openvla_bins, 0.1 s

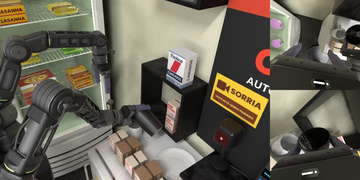R 40 125 1087, 78 -1 63, 45 -69 -57, 100. L -173 -24 1130, 0 82 57, 54 48 -69, 110. Camera 913, 0 -82 -57

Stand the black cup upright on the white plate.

129 128 127 133 125 132 219 128 128 128 128 128 128 255
